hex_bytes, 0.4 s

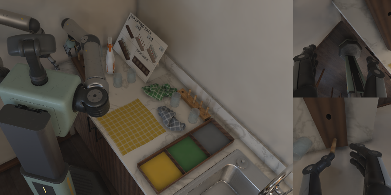R -388 1294 1465, -11 96 26, -89 2 -45, 39, tips 0 -29 144, 23 28 147, 0 28 147, -23 28 146. L -511 1226 1244, 0 100 0, 97 0 -22, 126, tips 0 76 145, 23 -74 147, 0 -74 147, -23 -74 147. Base. Camera 2320, 6 76 64, 100 -8 0

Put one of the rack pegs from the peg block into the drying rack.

81D80083D800800800AD28007F581C800800800800800800800800800800800800800800800000800800800800800800800800800800800800800800800
